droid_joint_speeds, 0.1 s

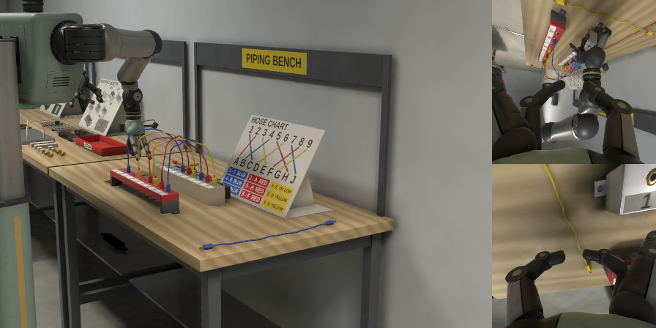R joints 90 -14 -121 64 -63 14 -78, 518 99 82, -1 -3 -100, -36 -93 3, 24, tips 0 -22 129, 23 103 129, 0 20 131, -23 103 129. L joints 92 87 -98 124 -43 30 -33, 438 224 298, 13 -78 -62, 99 17 0, 27, tips 0 23 145, 23 -102 129, 0 -22 147, -23 -103 129. Torso joints 876. Base. Camera -1157 -1925 608, 74 64 -21, 66 -75 0

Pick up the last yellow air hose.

[-0.03, -0.01, 0.01, -0.01, -0.01, -0.02, 0.00, 0.81, 0.000, 0.000, 0.000, 0.000, 0.000, 0.000, 0.000, 0.000, 0.000, 0.000, 0.000, 0.000, 0.01, 0.00, 0.01, 0.00, -0.01, 0.01, 0.01, 0.78, 0.000, 0.000, 0.000, 0.000, 0.000, 0.000, 0.000, 0.000, 0.000, 0.000, 0.000, 0.000, -0.004, 0.000, 0.000, 0.00]
